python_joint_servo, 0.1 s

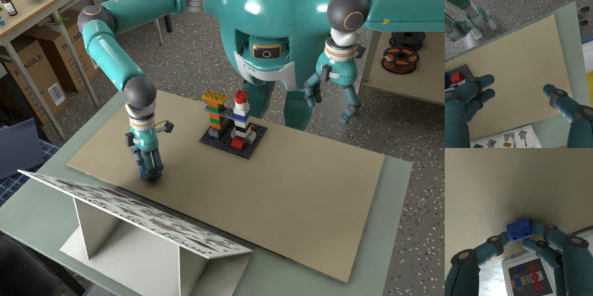R joints 109 60 -80 95 79 -78 -1, 606 -170 34, 25 -5 -97, 45 89 7, 20, tips 0 -19 145, 12 24 147, -12 12 145. L joints 126 89 -73 121 115 -97 -58, 411 248 204, 0 0 -100, 49 87 0, 70, tips 0 44 146, 12 -43 147, -12 -43 147. Torso joints 378. Base. Camera 1056 305 784, -59 -31 -75, -38 92 -8
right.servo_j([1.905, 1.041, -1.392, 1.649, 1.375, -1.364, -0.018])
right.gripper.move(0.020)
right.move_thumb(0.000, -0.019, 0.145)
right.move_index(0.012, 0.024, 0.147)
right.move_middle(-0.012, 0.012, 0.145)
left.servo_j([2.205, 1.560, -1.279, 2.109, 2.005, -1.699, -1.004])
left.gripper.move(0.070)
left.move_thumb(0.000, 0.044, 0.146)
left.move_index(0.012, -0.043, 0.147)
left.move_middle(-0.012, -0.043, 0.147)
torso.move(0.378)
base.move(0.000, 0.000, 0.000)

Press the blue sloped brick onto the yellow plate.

right.servo_j([1.915, 1.047, -1.384, 1.650, 1.387, -1.377, -0.024])
right.gripper.move(0.005)
right.move_thumb(0.000, -0.012, 0.143)
right.move_index(0.012, 0.012, 0.144)
right.move_middle(-0.012, 0.010, 0.145)
